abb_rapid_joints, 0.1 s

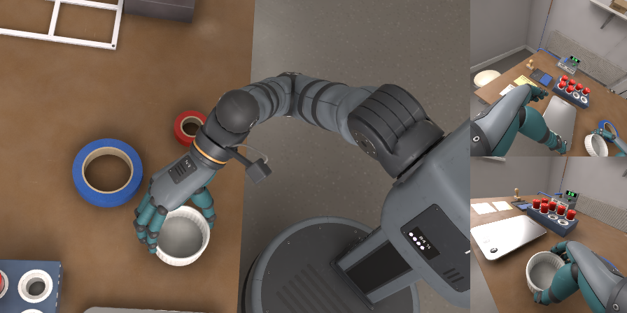R joints -14 36 41 141 60 -89 37, 348 -279 802, 18 40 -90, 95 -30 5, 82, tips 14 -1 124, 21 96 125, 4 95 125, -12 89 122, -27 90 109. L joints 72 22 -28 93 73 -91 72, 492 1 1005, -20 -78 -60, -97 8 23, 96, tips 15 12 123, 21 -106 124, 4 -106 125, -13 -107 122, -28 -104 102. Torso joints 555. Camera 588 -114 1759, -37 -20 -91, -74 65 16
T_ROB_R: MoveAbsJ [-14.5,36.5,40.6,140.9,60.0,-89.0,36.9], vmax, fine, tool0;
T_ROB_R: g_MoveTo 81.6;
T_ROB_R: Set_thumb [14.3,-1.0,124.2];
T_ROB_R: Set_index [21.2,96.1,125.1];
T_ROB_R: Set_middle [3.9,95.0,125.3];
T_ROB_R: Set_ring [-12.5,89.4,121.7];
T_ROB_R: Set_little [-27.1,89.7,109.0];
T_ROB_L: MoveAbsJ [72.3,22.4,-27.9,92.9,73.1,-91.3,72.0], vmax, fine, tool0;
T_ROB_L: g_MoveTo 96.0;
T_ROB_L: Set_thumb [15.0,12.0,123.1];
T_ROB_L: Set_index [21.1,-105.6,124.2];
T_ROB_L: Set_middle [4.0,-106.2,125.3];
T_ROB_L: Set_ring [-12.6,-106.9,121.5];
T_ROB_L: Set_little [-28.1,-104.4,102.2];
Set_torso [554.8];

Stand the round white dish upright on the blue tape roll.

T_ROB_R: MoveAbsJ [-10.7,40.8,43.1,141.8,60.0,-93.8,44.7], vmax, fine, tool0;
T_ROB_R: g_MoveTo 67.0;
T_ROB_R: Set_thumb [15.3,17.9,125.0];
T_ROB_R: Set_index [21.1,84.2,126.2];
T_ROB_R: Set_middle [3.9,89.6,125.1];
T_ROB_R: Set_ring [-12.5,88.9,121.7];
T_ROB_R: Set_little [-27.3,91.0,109.1];
T_ROB_L: MoveAbsJ [72.3,22.4,-27.9,93.0,73.1,-91.3,72.1], vmax, fine, tool0;
